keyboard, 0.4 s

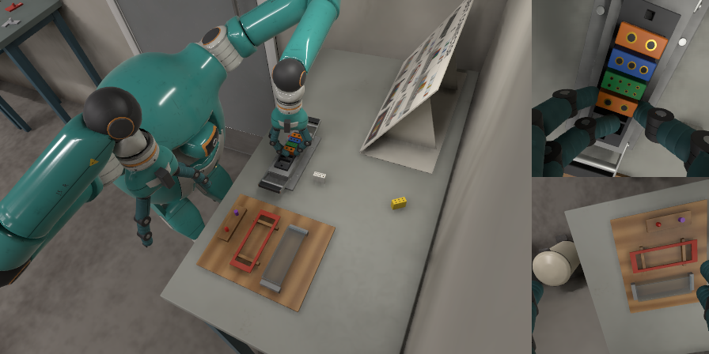R -251 533 356, 0 100 0, 59 0 81, 126, tips 0 -75 146, 12 74 147, -12 74 147. L -49 735 645, -9 99 -5, 98 8 -19, 17, tips 0 18 145, 12 -24 147, -12 -7 143. Base. Camera 793, -12 79 60, 99 15 0

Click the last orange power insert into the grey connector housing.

L> z11 thumb 0 12 1 index 0 -13 1 middle 0 -10 1
